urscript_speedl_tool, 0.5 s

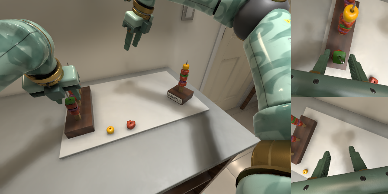R -58 152 529, -36 90 23, 54 0 84, 44. L -248 254 313, -15 90 40, 93 0 37, 44. Base. Head -37 39. Camera 402, 0 62 78, 100 0 0

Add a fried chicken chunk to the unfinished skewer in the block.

speedl(in_tool([0.000, 0.000, 0.000, 0.00, 0.00, 0.00]), a=5) # right
rq_move(153) # right
speedl(in_tool([-0.055, 0.067, -0.086, -0.18, 0.00, 0.39]), a=5) # left
rq_move(152) # left
set_base([0.000, 0.000, 0.000])
set_head([0.00, 0.00])
